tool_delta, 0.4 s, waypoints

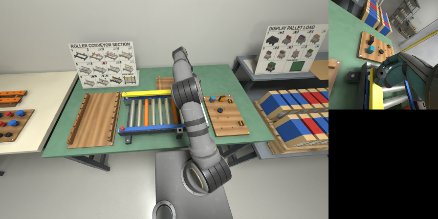R 174 527 522, -1 100 1, 86 1 -51, 27, tips 12 20 104, 20 59 105, 5 59 105. Base. Camera 1466, 0 82 57, 100 0 0

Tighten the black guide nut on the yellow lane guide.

R500499501499499525485t503516496i499493499m500492498 B500500500
